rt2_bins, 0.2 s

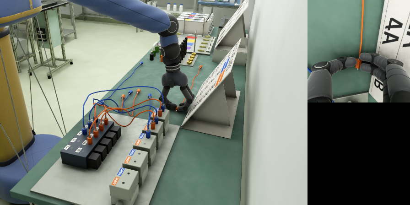R 1023 -197 6, 19 -1 -98, 98 -9 19, 7, tips 0 -17 159, 15 12 161, -15 15 160. Camera 1176 -1233 622, -22 84 -49, 97 26 2

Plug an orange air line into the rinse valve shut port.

0 128 128 128 128 128 128 255 128 132 127 128 128 127 128 124 127
